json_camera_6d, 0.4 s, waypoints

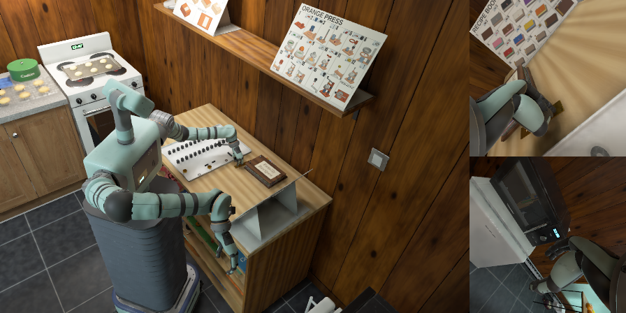R -33 341 1123, -26 84 48, 59 53 -61, 55, tips 13 6 105, 18 73 105, 4 74 106. L 18 49 2058, -3 76 65, -64 -52 57, 0, tips 17 -37 67, 14 -40 104, 5 -36 62. Base. Camera 1391, 3 -76 -65
{"right": {"position": [-0.033, 0.341, 1.123], "rotation": [0.764, -0.123, 0.633, 0.588, 0.535, -0.606], "gripper": 0.055, "thumb": [0.013, 0.006, 0.105], "index": [0.018, 0.073, 0.105], "middle": [0.004, 0.074, 0.106]}, "left": {"position": [0.018, 0.049, 2.058], "rotation": [-0.769, 0.402, -0.497, -0.639, -0.516, 0.570], "gripper": 0.000, "thumb": [0.017, -0.037, 0.067], "index": [0.014, -0.040, 0.104], "middle": [0.005, -0.036, 0.062]}, "base": [0.000, 0.000, 0.000]}

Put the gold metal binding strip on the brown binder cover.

{"right": {"position": [-0.033, 0.341, 1.123], "rotation": [0.764, -0.124, 0.633, 0.588, 0.535, -0.606], "gripper": 0.055, "thumb": [0.013, 0.006, 0.105], "index": [0.018, 0.073, 0.105], "middle": [0.004, 0.074, 0.106]}, "left": {"position": [-0.007, 0.070, 2.036], "rotation": [-0.770, 0.398, -0.499, -0.638, -0.516, 0.572], "gripper": 0.000, "thumb": [0.017, -0.037, 0.067], "index": [0.014, -0.043, 0.105], "middle": [0.005, -0.036, 0.062]}, "base": [0.000, 0.000, 0.000]}
